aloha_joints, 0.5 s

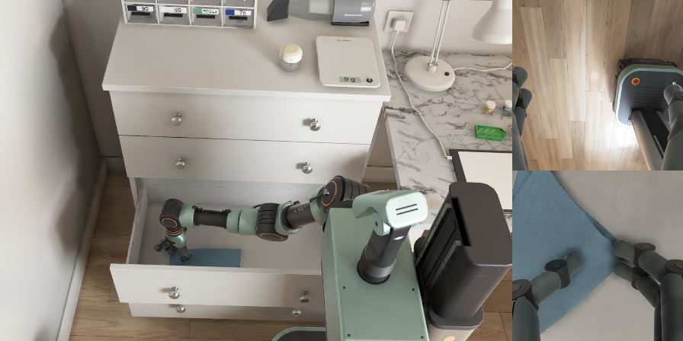R joints 26 19 56 17 -83 30, 533 -407 359, 0 0 -100, 75 -66 0, 30, tips 0 -24 145, 12 23 146, -12 23 146. L joints -2 146 114 -37 68 -76, 410 362 853, 0 0 -100, 0 -100 0, 126, tips 0 75 145, 12 -74 147, -12 -74 147. Torso joints 370. Camera 332 583 2006, -3 -64 -77, -100 -1 4
[-0.044, 2.548, 1.983, -0.646, 1.190, -1.328, 1.00, 0.000, 0.075, 0.145, 0.012, -0.074, 0.147, -0.012, -0.074, 0.147, 0.449, 0.330, 0.975, 0.300, -1.449, 0.532, 0.24, 0.000, -0.024, 0.145, 0.012, 0.023, 0.146, -0.012, 0.023, 0.146, 0.370]

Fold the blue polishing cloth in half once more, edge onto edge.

[-0.042, 2.548, 1.983, -0.646, 1.191, -1.328, 1.00, 0.000, 0.075, 0.145, 0.012, -0.074, 0.147, -0.012, -0.074, 0.147, 0.447, 0.329, 0.967, 0.296, -1.437, 0.532, 0.00, 0.000, -0.005, 0.139, 0.012, 0.007, 0.142, -0.012, 0.006, 0.142, 0.370]
